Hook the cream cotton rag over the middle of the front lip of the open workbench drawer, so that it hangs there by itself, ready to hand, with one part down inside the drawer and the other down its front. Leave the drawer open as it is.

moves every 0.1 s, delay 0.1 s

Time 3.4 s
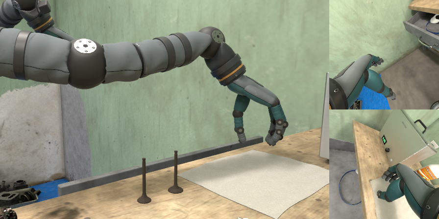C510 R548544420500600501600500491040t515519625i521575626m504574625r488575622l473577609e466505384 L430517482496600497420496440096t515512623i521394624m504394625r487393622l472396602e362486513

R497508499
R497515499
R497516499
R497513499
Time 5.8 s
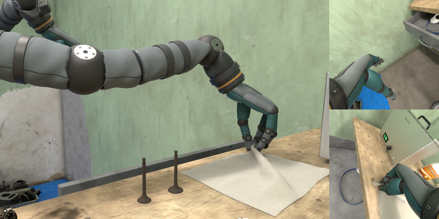C510 R547545420500600501599500490000t515538625i522550626m504550625r488547622l472549609e466506384 L430517482496600498420496440096t515512623i521394624m504394625r487393622l472396602e362486513

R491459507500498500500t504537482i497480491m501491495
R487456510500496500500
R483455511500493500500
R479456512500490500500
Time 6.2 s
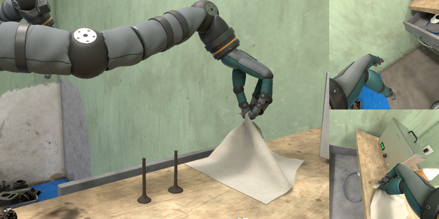C510 R544528424500600501600500494000t514540625i521550626m504550625r488547622l472549609e466501385 L430517482496600498420496440096t515512623i521394624m504394625r487393622l472396602e362486513

R477456512500487501500
R477458513500486501500
R476458515500487500500
R475459516500488500500
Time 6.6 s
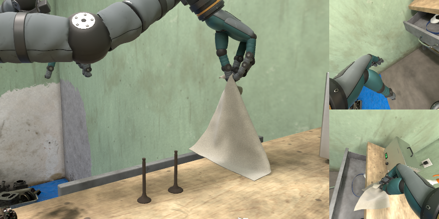C510 R533507430500600501599500516000t514540625i521550626m504550625r488547622l472549609e467493385 L430517482496600498420496440096t515512623i521394624m504394625r487393622l472396602e362486513

R475460517500489500500
R475463516500490500500
R478467515500492501500
R482473513500493501500
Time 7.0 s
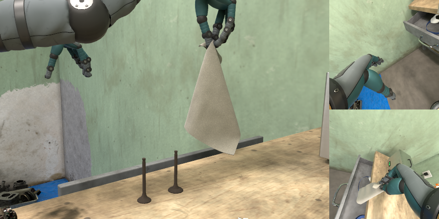C510 R523491438500600501595500531000t514540625i521550626m504550625r488547622l472549609e465484389 L430517483496600498420496440096t515512623i521394624m504394625r487393622l472396602e362486513

R486480510500495500500
R489486507500496500500
R493492503
hold
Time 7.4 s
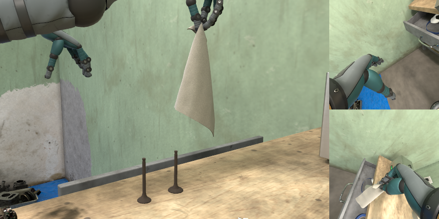C510 R519484441499600501593500537000t514540625i521550626m504550625r488547622l472549609e464479392 L430517483496600498420496440096t515512623i521394624m504394625r487393622l472396602e362486513

hold
hold
hold
hold
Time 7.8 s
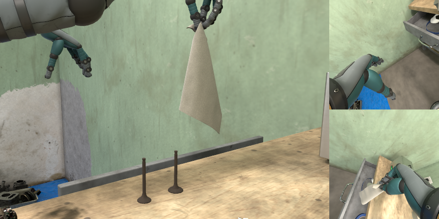C510 R519484441499600501593500536000t514540625i521550626m504550625r488547622l472549609e464479392 L430517483496600498420496440096t515512623i521394624m504394625r487393622l472396602e362486513

R499501500
hold
hold
R498500499
